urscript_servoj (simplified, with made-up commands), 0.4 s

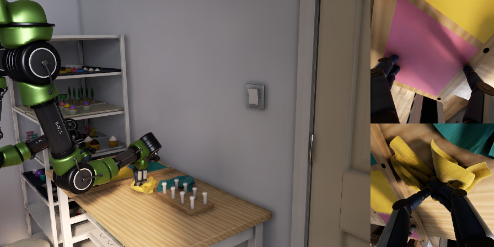R joints -14 9 91 51 -80 113, 519 9 806, 0 26 -97, -15 -95 -26, 0, tips 0 -8 145, 12 2 146, -12 3 146. L joints 7 -20 126 -142 93 -69, 349 185 810, 0 1 -100, 36 -93 -1, 126, tips 0 73 144, 12 -72 145, -12 -73 145. Torso joints 600. Base. Camera -204 -1303 1383, 59 78 -21, 80 -60 -3
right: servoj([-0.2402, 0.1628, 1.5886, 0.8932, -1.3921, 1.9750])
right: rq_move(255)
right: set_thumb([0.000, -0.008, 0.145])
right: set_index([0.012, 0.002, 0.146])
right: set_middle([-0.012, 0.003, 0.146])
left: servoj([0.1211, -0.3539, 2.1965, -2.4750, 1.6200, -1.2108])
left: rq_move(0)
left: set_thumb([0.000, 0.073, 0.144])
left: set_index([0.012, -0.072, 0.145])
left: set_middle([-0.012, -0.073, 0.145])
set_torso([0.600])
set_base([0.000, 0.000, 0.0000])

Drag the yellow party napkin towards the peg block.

right: servoj([-0.2318, 0.1486, 1.6085, 0.8943, -1.4068, 1.9759])
right: set_thumb([0.000, 0.025, 0.122])
right: set_index([0.012, -0.023, 0.131])
right: set_middle([-0.012, -0.023, 0.131])
left: servoj([0.1318, -0.3590, 2.1565, -2.4679, 1.5912, -1.2372])
left: rq_move(26)
left: set_thumb([0.000, 0.068, 0.146])
left: set_index([0.012, -0.067, 0.147])
left: set_middle([-0.012, -0.067, 0.147])
set_torso([0.599])
set_base([0.000, 0.000, -0.0001])
